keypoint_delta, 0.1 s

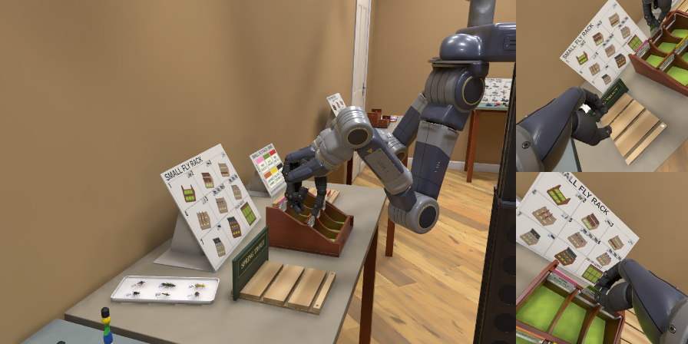R 105 403 1340, -19 98 9, -91 -21 35, 0, tips 15 39 123, 24 51 125, 6 51 125, -10 42 56, -22 42 51. L 114 357 980, 0 100 0, 81 0 -59, 24, tips 15 -27 124, 23 -66 126, 7 -66 125, -10 -40 66, -22 -39 59. Base. Camera 576, 0 26 96, 100 0 0

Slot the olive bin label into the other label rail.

R499507501499499502499499502t502515494i498492497m499494496r500499500l501499501 L500500500504500497496500503t500501500i499499500r500500499l500500500 B500500500
